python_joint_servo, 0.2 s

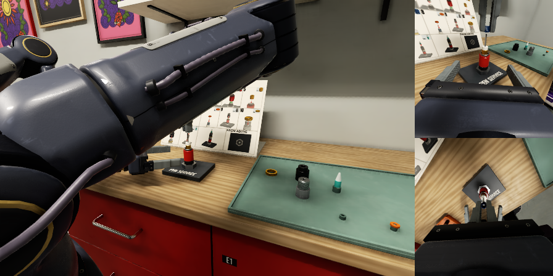R joints 17 62 70 76 -70 95 -92, 542 -99 142, 0 0 -100, -60 -80 0, 11. L joints 3 66 15 120 150 68 -31, 502 -60 64, 73 -68 -9, -68 -73 0, 110. Torso joints 529. Base. Camera 16 -403 288, 87 40 -29, 41 -91 -3
right.servo_j([0.305, 1.078, 1.216, 1.331, -1.219, 1.657, -1.602])
right.gripper.move(0.011)
left.servo_j([0.052, 1.152, 0.268, 2.088, 2.610, 1.181, -0.539])
left.gripper.move(0.110)
torso.move(0.529)
base.move(0.000, 0.000, 0.000)

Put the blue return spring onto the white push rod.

right.servo_j([0.312, 1.081, 1.213, 1.341, -1.222, 1.648, -1.599])
right.gripper.move(0.008)
